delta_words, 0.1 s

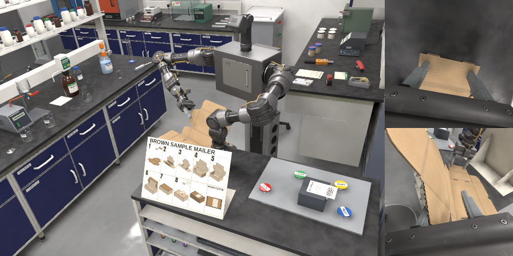R -84 980 1658, 44 42 -80, -65 -47 -60, 52. L 48 1090 1322, 0 100 0, -73 0 -68, 80. Base. Camera 1995, -5 54 84, 100 9 0

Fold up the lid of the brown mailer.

R left 12 up 7 near 12 tipaway 5 tipright 5 close 4 L down 4 tipaway 0 B500500500
